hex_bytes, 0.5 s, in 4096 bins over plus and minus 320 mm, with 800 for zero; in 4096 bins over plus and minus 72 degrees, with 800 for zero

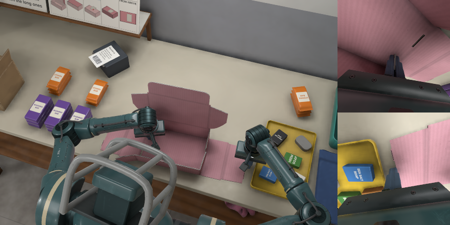R 256 1293 634, 0 100 0, -96 0 27, 0. L -107 1288 759, -2 97 24, -100 0 -8, 2. Base. Camera 1305, -2 83 56, 100 3 0

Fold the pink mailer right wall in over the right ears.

8008117AA5888097F5FFB800800800800800800FF9800800800
